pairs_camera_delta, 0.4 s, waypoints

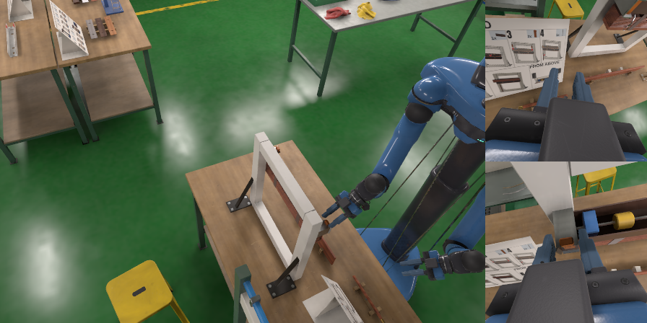R 337 228 1421, -69 65 31, -41 -71 58, 38. L 600 397 1349, -85 26 47, 1 -87 49, 25. Base. Camera 2521, 3 -64 -77

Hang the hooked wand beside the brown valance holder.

R: position x=+30 y=-2 z=+0 rotation rx=-2.1 ry=+2.9 rz=+0.6 grip=-4 | L: position x=+0 y=+0 z=+0 | base forward=+0 left=+0 turn_left=+0.0
